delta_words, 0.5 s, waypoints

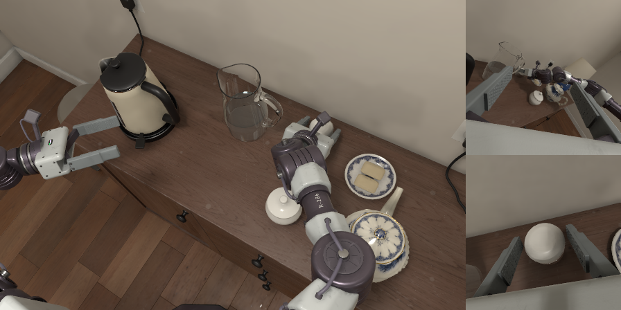R 112 951 526, 40 62 67, 86 0 -51, 76. L -329 680 384, 96 7 28, 28 -44 -85, 104. Camera 997, -11 89 43, 99 13 0

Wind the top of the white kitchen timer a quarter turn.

R left 2 up 5 ccw 18 L right 0 tipaway 0
